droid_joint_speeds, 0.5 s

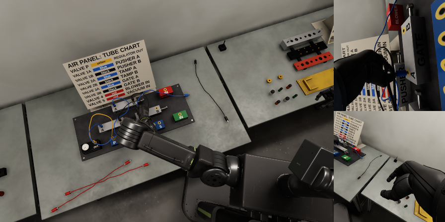R joints 125 77 -115 116 122 -56 6, 433 -218 381, -24 35 -91, 82 57 0, 15, tips 13 20 105, 13 58 105, 6 37 62, -8 34 55, -18 33 50. L joints -39 106 -31 107 148 51 -76, 353 592 94, 18 69 -70, -98 17 -8, 0, tips 15 -34 102, 17 -47 103, 6 -36 58, -8 -34 52, -17 -33 47. Torso joints 848. Base. Camera -24 353 1220, 34 7 -94, 18 -98 -1

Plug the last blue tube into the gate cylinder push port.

[0.00, 0.00, 0.00, 0.00, 0.00, 0.00, 0.00, 0.82, 0.000, 0.000, 0.000, 0.000, 0.000, 0.000, 0.000, 0.000, 0.000, 0.000, 0.000, 0.000, 0.000, 0.000, 0.000, -0.02, -0.06, 0.04, -0.03, -0.02, -0.01, -0.03, 1.00, -0.003, 0.018, 0.011, -0.005, -0.017, 0.011, 0.000, 0.000, -0.006, 0.000, 0.000, -0.005, -0.001, 0.000, -0.005, 0.000, 0.000, 0.000, 0.000]
